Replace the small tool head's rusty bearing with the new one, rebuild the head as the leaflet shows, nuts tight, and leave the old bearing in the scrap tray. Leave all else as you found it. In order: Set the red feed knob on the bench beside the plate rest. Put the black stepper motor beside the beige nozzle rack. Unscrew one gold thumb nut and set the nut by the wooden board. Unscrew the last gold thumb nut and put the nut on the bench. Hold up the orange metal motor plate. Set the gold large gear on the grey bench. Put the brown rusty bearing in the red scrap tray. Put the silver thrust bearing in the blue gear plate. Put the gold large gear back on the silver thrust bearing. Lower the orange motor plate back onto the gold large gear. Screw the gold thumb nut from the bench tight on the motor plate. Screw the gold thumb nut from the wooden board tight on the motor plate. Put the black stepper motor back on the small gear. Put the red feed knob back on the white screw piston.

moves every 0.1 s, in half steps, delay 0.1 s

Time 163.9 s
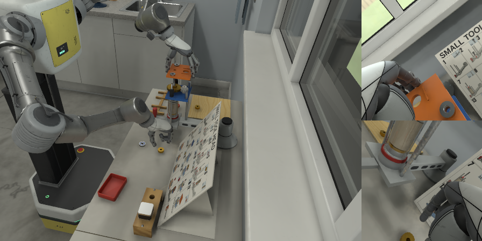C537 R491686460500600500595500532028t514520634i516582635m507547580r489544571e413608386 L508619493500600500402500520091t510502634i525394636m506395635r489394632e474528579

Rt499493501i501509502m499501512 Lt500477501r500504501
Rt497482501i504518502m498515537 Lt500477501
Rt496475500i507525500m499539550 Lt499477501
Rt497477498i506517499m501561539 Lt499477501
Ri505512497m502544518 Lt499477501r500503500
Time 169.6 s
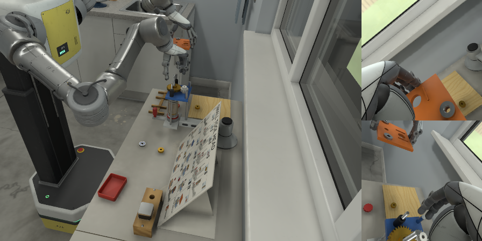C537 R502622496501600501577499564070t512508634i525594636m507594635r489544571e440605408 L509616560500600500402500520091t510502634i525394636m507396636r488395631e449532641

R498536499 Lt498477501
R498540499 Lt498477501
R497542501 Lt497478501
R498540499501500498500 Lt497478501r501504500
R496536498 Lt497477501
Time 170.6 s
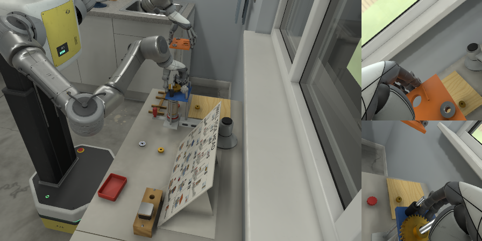C537 R502638496502600501576498565070t512508634i525594636m507594635r489544571e436614409 L509616559500600500402500520091t510502634i525394636m507396636r489395631e449532641

Rt501504500i500496500m500495500 Lt497477501r500504501
Rm500495500 Lt497477501
Rt501503500i500496500m500495500 Lt498477501
Rt501504500i500496500m500495500 Lt498478501r500504500
Ri500495500m500495500 Lt498478501
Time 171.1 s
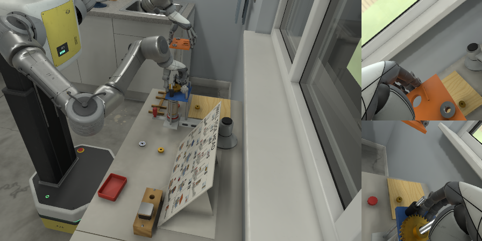C537 R502638496501600501576498565061t512512634i525590636m506588635r489544571e436614409 L509616559500600500402500520091t510502634i525393636m507396636r489394632e449532641

Rt501504500i500495500m500495500 Lt498477501
Rt500499500i500495500m501500500 Lt498477501
Rt500500499i500499500m500499500 Lt498478501r500505501
Rt501509499i500497499m500496499r500500499 Lt498478501
Rt501517498i499494499m500492498r500500497 Lt498478501
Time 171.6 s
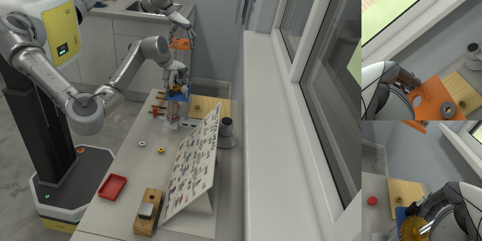C537 R502638496501600501576498565055t512513634i526584636m507585636r489544571e436614409 L509616559500600500402500520091t510502634i525393636m507396636r489394631e449532641

Rt502522497i499491498m500490497 Lt498477501m499507500r500504500
R496488500t501521497i499491499r500500497 Lt498477501
R497474501t501521497i499489499m500489498r500500497 Lt498477501
R498460499t501521497r500500497 Lt498478501r500505501
R496456498t501521497r500500497 Lt498478501
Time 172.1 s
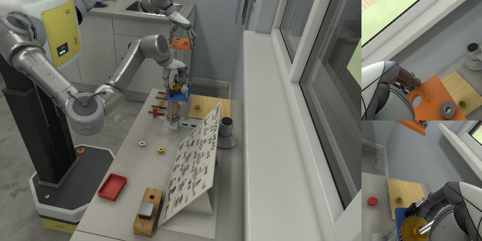C537 R502636496501600501576498565052t513516634i526583635m507584635r489544567e436613409 L509616559500600500402500520091t510502634i525393636m506396636r489395631e449532641

R496452498t501521496i499490498r500501497 Lt498478501
R498452499t502521496m499489497r500501497 Lt498477501
R498450499t502521497r500501497 Lt498477501
R498452499t502521497r500501498 Lt498477501
R496456498t502521497 Lt498478501m500507500
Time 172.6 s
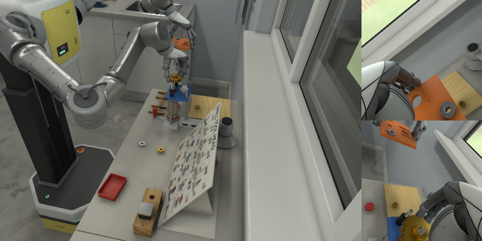C537 R502625496501600501576498565051t513516634i526583635m507583635r489545562e439606408 L509616559500600500402500520091t510502634i525393636m506396636r489395631e449532641

R496462498t502522497r500502499 Lt498478501
R496472498t502522497 Lt498477501
Rt502522497 Lt498477501
Rt502522496 Lt498478501
Rt502522496 Lt498478501
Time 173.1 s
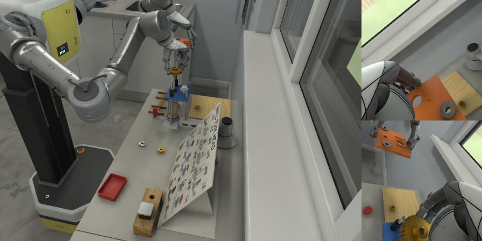C537 R502617496501600501576498565051t513515634i526583635m506583635r489547560e441601409 L509616559500600500402500520091t510502634i525393636m506396636r489395631e449532641

Rt502521496 Lt498478501
R493496487t502521496 Lt498477501
R487496468500502500500t501521496 Lt498477501
R480496440t501521497 Lt498478501
R471494414500502500500t501521497 Lt498478501
R466496398500504500500t501521497 Lt498478501
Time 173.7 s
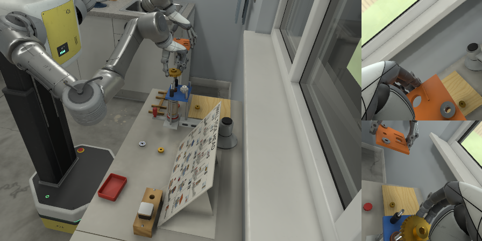C537 R501617490501600501576498565051t513515634i526583635m506583635r489547560e437601404 L509616560500600500402500520091t510502634i525393636m506396636r489395631e449532641

R464500393t501522497 Lt498477501
R464514393500504500500t501522497 Lt498477501
R464530397500504500500t501522497 Lt498478501
R466552410499504502500t501522496 Lt497478501
R470570425499504502500t501522496 Lt497478501
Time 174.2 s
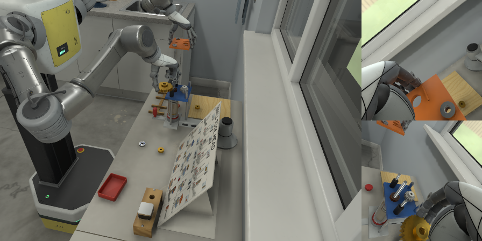C537 R492620463502600501578497562051t513515634i526583635m506583635r489547560e416602386 L509616559500600500402500520091t510502634i525393636m506396636r489395631e449532641

R475588444500504500500t501522496 Lt497477501
R479600459500504500500t501521496 Lt497477501
R481606472499504502500t501521496m500489497 Lt497477501
R484606475499504502500t501521496 Lt497477501
R482606479500504500500t501521497 Lt497477501
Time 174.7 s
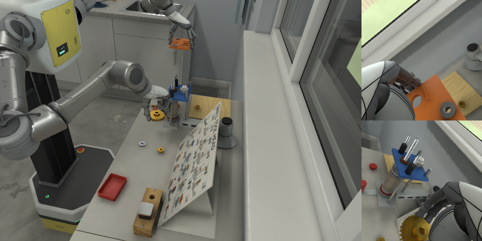C537 R486644449501600501580498559051t513515634i526583635m506583635r489547560e398612380 L509615559500600500402500520091t510502634i525393636m506396636r489395631e449532641

R482606479t501522497 Lt497478501
R483602480498504499500t501521497 Lt497478501m501507500
R486600484t501522497 Lt497477501i499510502
R490592490t501522497 Lt497477501
R494584494501502498500t501522497 Lt497477500
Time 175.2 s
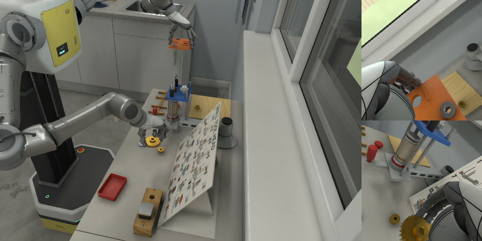C537 R483672444501600501582499557051t513515634i526583635m507583635r489547560e387625382 L509615559500600500402500520091t510502634i525394636m507396636r489395631e449532641

R496568495501504498500t501522496 Lt497477500
R496552498t501522496 Lt497477501
R497530501498502499500t501522496 Lt497478501
R499510502t501522496 Lt498478501
Rt501522496 Lt498477501m500506500
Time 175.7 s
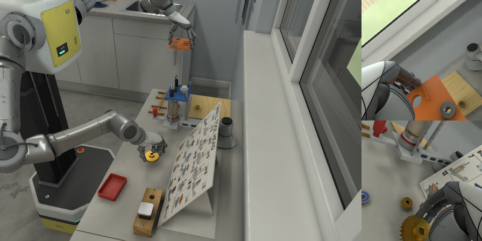C537 R482689443501600501583498555051t513515634i526583635m507583635r489547560e383633386 L509616559500600500402500520091t510502634i525394636m507396636r489395631e449532641

R497496501t501522496 Lt498477501
Rt501522496 Lt498477501
R497504501t501521496 Lt498477501
R499514502t501522496 Lt498477501
R499524502t501522496 Lt498477501
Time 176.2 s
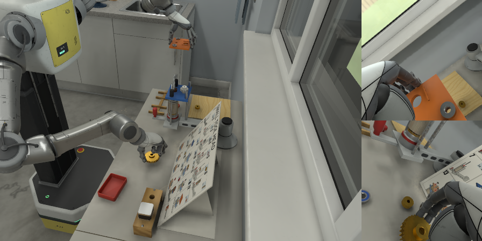C537 R482690443502600501583498555051t513515634i526583635m507583635r489547560e383634387 L509615559500600500402500520091t510502634i525394636m507396636r489395631e450532641

R497530501t501522497 Lt498477501
R497526501t501522497 Lt498477501
R498518499t501521497i499491499 Lt498477501m499507500
R499508502t501510499i499496500m500495499 Lt498477501
R497502501t500500499i500501500m500500501 Lt498477501
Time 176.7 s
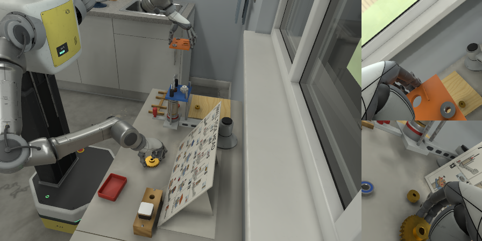C537 R482697443501600501583498555051t513515634i526583635m507583635r489547560e383637389 L509616559500600500402500520091t510502634i525394636m507396636r489395631e450532641

Rt500499500m500501500 Lt498477501
Lt498477501
Rt500500501i500501500m500501500 Lt498477501
Rt500499500i500502500m500501500 Lt498477501
Rt499495500i500506500m500506500r500499501 Lt498477501
Rt499491499i500508500m500509499r500498505 Lt498477501
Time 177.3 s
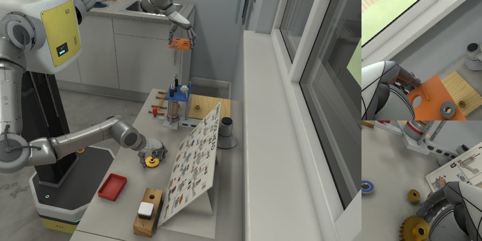C537 R482697443501600501583498555055t513514634i526585635m507585636r489547560e383637389 L509616559500600500402500520091t510502634i525394636m506396636r489395631e450532641

Rt498490500r500497507 Lt498477501
Rm500503500r500497507 Lt498477501
Rt499495500r500499505 Lt498477501
Rr500500504 Lt498477501
R498494499t500499499 Lt498477501
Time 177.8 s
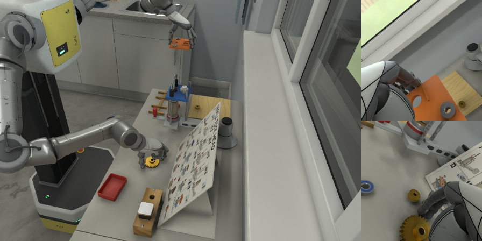C537 R482697443501600501583498555073t511505634i526593635m507594635r489543569e383637389 L509616559500600500402500520091t510502634i525394636m506396636r489395631e450532641

R498482499t500503500 Lt497477501m500506500
R500466500t500507500i499497500m500497499 Lt497477501
R497454501t501515500i499494500m500493499r500500497 Lt497477501
R497456501t500501500i500501500m500501500r500500501 Lt497477501
R497466501r500500501 Lt497477500i499509501
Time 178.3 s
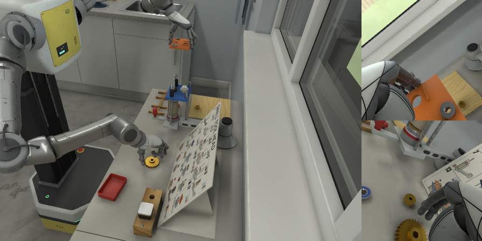C537 R482691443502600501583498555063t512511634i525590635m507590635r489544570e383635387 L509616559500600500402500520091t510502634i525394636m506396636r489395631e450532641

R498480499t499494500 Lt497477500
Lt497477501
R499496502 Lt497478501m500507500
R499498502 Lt497478501
Lt497478501
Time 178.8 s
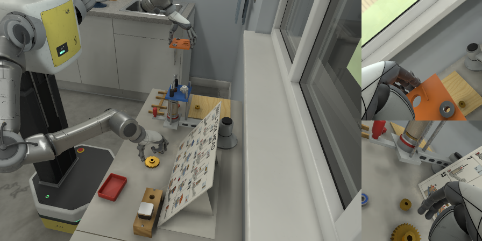C537 R482686443502600501583498555069t512508634i526593635m507594635r489544571e383632386 L509616559500600500402500520091t510502634i525394636m506396636r489395631e450532641

Lt497477501
Lt497477501
R499498502 Lt497478501
Lt497478500
Lt497478500
Lt497478500
Lt497478501
Lt497478501
Rt500498501i499504501m500493498 Lt497478501
Rt499492501i496510501m499472487 Lt496478501
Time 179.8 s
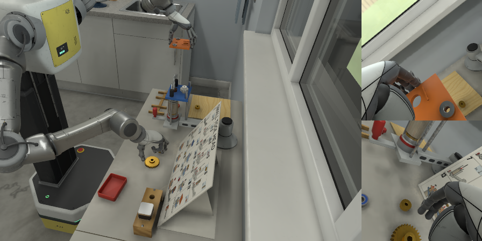C537 R482687443502600501583498555069t512508634i526594635m507593635r489544571e384633386 L509616559500600500402500520091t510502634i525394636m506396636r489395631e450532641

Rt498489500i494512500m499459467 Lt496478501
Rt498487499i494510499m500465455 Lt496477501
Rt498489498i494509498m501482465 Lt496477500
Lt496478500i500509502
Rm500498493 Lt496478500
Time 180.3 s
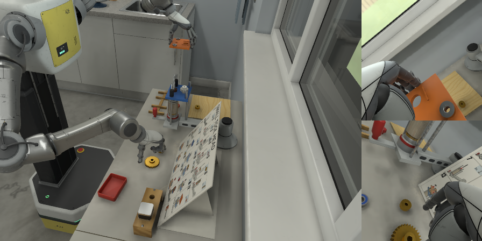C537 R482687443502600501583498555072t509492633i517611635m506547587r489544571e384633386 L509616559500600500402500520090t510502634i525394636m506396636r489395631e450532641

Rt500499500m500500495 Lt496478501
R497494501t501505501i500498501 Lt496478501
R497476501t501509501i500495501 Lt496478501
R499452502502498501500t502511501i500492501 Lt496477501
R503424504t502510500i500490500 Lt496477501
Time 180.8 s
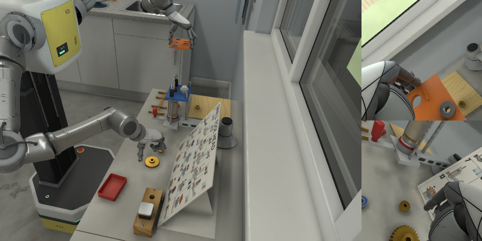C537 R482683443502600501583498555065t510497634i516608635m506547581r489544571e384632385 L509616559500600500402500520091t510502634i525394636m507396636r489395631e450532641

R502404508503496499500t502510498i500490500 Lt496477501
R507390513504496500500t502510495i500490498 Lt496477500
R508390518t502510492i500490495 Lt496477500
R513388523504498502500t502510490i500490492 Lt496477500
R513388523504496502500t502510493i500491490 Lt496478501
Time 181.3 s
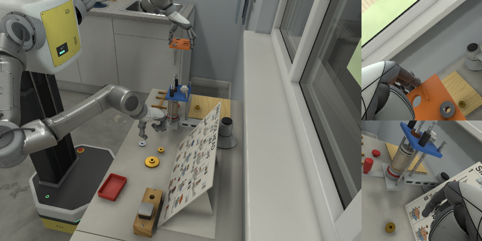C537 R484658446501600503582497557038t513514628i516590632m506547581r489544571e390620380 L509615559500600500402500520091t510502634i525394636m507396636r489395631e450532641

R513386523504496502500t501503496i501491493 Lt496478501
R512390524504496502500i500496497 Lt496478501
R514392533504496500500i501496500 Lt496477501
R518398543504496500500t500501500 Lt496477500
R523412560504496502500t500503500i500498500 Lt496477500
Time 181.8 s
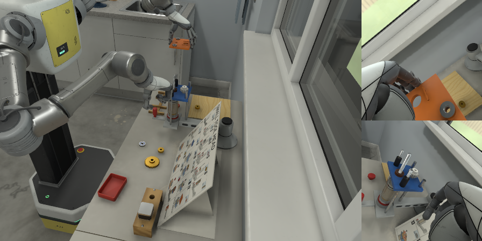C537 R488630453501600507580495560029t514518622i517580624m506547581r489544571e401606380 L509615559500600500402500520091t510502634i525394636m507396636r489395631e450532641

R528426576504496502500t501505500 Lt496477500
R530450593504496500500t500503500i500496499m500500499r500500499 Lt496478501
R530470602504496500500t500500501i500499500r500499500 Lt496478501
R530486606504496500500t500501500i500499500 Lt496478501
R530496606t500501500i500502500r500500501 Lt496477501
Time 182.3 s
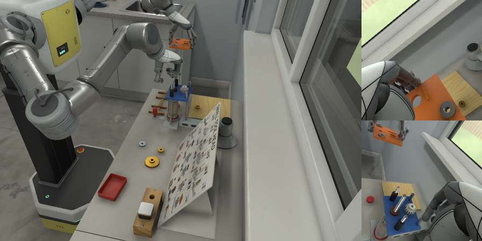C537 R496616476499600510578495563024t515522622i517577623m506547580r489543571e422601390 L509616559500600500402500520091t510502634i525394636m507396636r489395631e450532641

R527506598503498499500 Lt496477500
R523514585504498497500 Lt496477500
R514526550504498497500 Lt496477500
R503532520 Lt495478501
R497522501503500499500 Lt495478501
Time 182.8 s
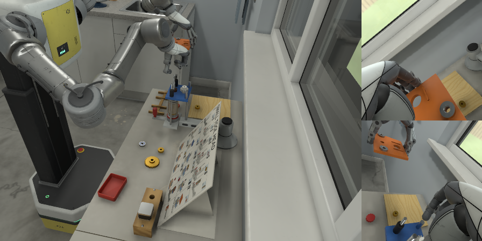C537 R502620496498599511576494564023t515523622i517578623m506547580r489543572e438604406 L509616560500600500402500520091t510502634i525394636m507396636r489395631e449532641

Lt495478501
Lt495477500
R496500498 Lt495477500
R496504498 Lt495477500
R496518498 Lt495478501r501504501
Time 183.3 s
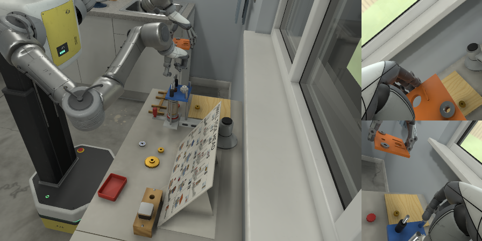C537 R502622496499599513576493564023t515523622i517578623m506547580r489543572e437607406 L509616559500600500402500520091t510502634i525394636m507396636r489395631e449532641

R497536496 Lt495478501
R499548497 Lt495478501
R498554499 Lt495477500
R496556498 Lt495477500r500503500
R496554498 Lt495477500m500507500
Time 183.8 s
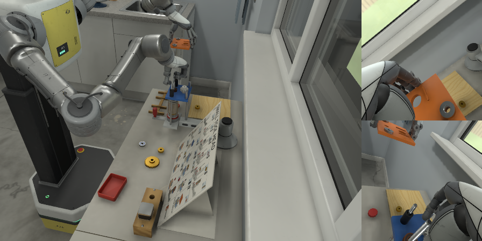C537 R502633496498599513576493564023t515523622i517578623m506547580r489543572e434613406 L509616559500600500402500520091t510502634i525394636m507396636r489394632e449532641

R496548498 Lt495478500
R497538501 Lt495478501r500504501
R498522499 Lt495478501r500505501
Lt495478501
R496502498 Lt495477500r500504500
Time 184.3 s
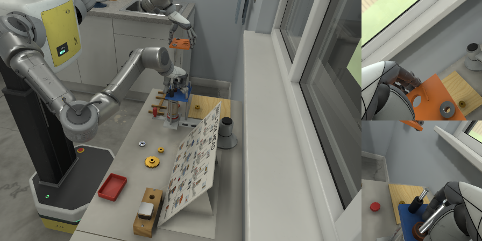C537 R502642496499599513576493564023t515524621i517578623m506547580r489543572e431619406 L509615559500600500402500520091t510502634i525394636m507396636r489394632e449532641

Lt495477500
Rr500500499 Lt495477500
R498502499t500499501 Lt495478501r500505501
Lt495478501
Lt495478501
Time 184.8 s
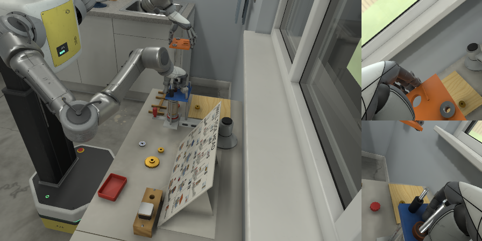C537 R502642496499599513576493564023t515524621i517578623m506547580r489543571e431619406 L509616559500600500402500520091t510502634i525394636m507396636r489394632e450532641

Rt500501501i500498500 Lt496477500r500504500
Rt500504501i500495500 Lt496477500
Lt496477500
Rt501504500i501495500 Lt495478501r500505501
Rt501504500i501495500 Lt496478501
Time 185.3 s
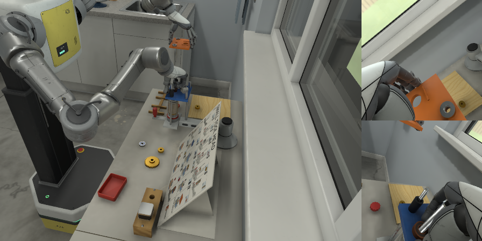C537 R502642496499599512576493564018t516526622i517574623m506547580r489543571e431619406 L509615559500600500402500520091t510502634i525394636m507396636r489394631e450532641

Rt501504500 Lt496478501
Rt500504501i500495500 Lt496477500
Rt500500501i500499499 Lt496477500r500504500
R496502498t500503499i500496498m500500499r500500499 Lt496477500
Rt500505499i501493497m500500496r500500497 Lt496478501
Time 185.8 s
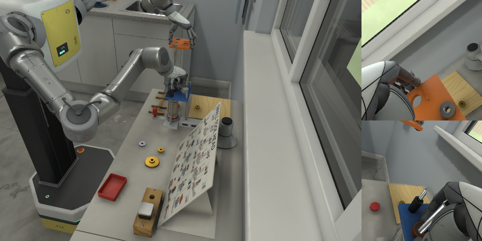C537 R502642496499599513576493564013t516529622i518571624m506547580r489543571e431619406 L509616559500600500402500520091t510502634i525394636m507396636r489394631e449532641

Rt500506499r500500497 Lt496478501r500505501
Rt500507499i501493498m500500497r500500497 Lt496478501
Rt500507499i501493498m500500497r500500497 Lt496477500
R496504498t500507499m500500497r500500497 Lt496477500
Rt500507499m500500497r500500497 Lt496477500
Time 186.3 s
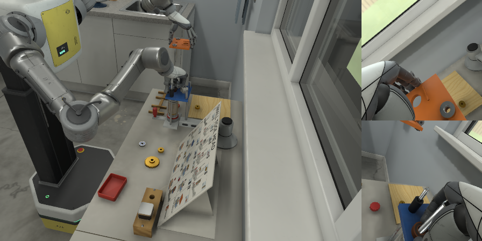C537 R502643496499599512576493564012t516530622i518569623m506547574r489544567e431619406 L509616559500600500402500520091t510502634i525394636m507396636r489395632e449532641

Rt500507499m500500497r500501497 Lt496478501
R498502499 Lt496478501
Rt500507499m501500497r500501497 Lt496477501
Lt496477500
R496502498t500507499m500501498r500501498 Lt496477500
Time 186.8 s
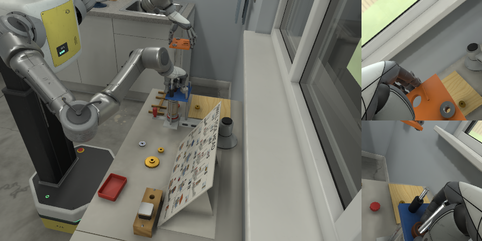C537 R502643496499599512576493564012t516530622i518569623m507547570r489545562e431619406 L509616559500600500402500520091t510502634i525394636m507396636r489395632e449532641

Rt500507499r500501498 Lt496477500
Rt500507499m500502499r500501499 Lt496477501
Rt500507499 Lt496477501
R498498499t500507498 Lt496477501
R498492499t500507498 Lt496477500
R496480498t500505499i501494498 Lt496477500
R496464498t500503500i501496499 Lt496477500
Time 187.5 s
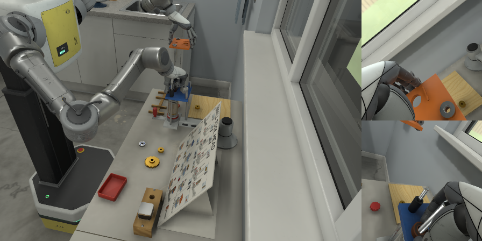C537 R502642496498599512576493564013t516530621i518569623m507549568r489546560e431619406 L509616559500600500402500520091t510502634i525394636m507396636r489395632e449532641

R496454500t499502500i500497499m500499502r500500501 Lt496477501
R497450501t499503500m500499503r500499502 Lt496477501
R498448499t500503499r500499503 Lt496477501
R498448499t500503499i501497499m500500502 Lt496477500
R496448498 Lt496477500
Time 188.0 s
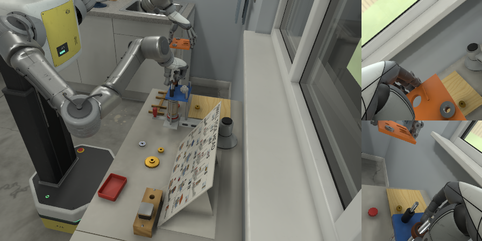C537 R502632496499599513576493564013t516529622i518570624m507548571r489545562e434613406 L509616559500600500402500520091t510502634i525394636m507396636r489395632e449532641

R496448498 Lt496477500
R496450498 Lt496477501
R498454499 Lt496477501
R497466501 Lt496477501
R498482499 Lt496477500
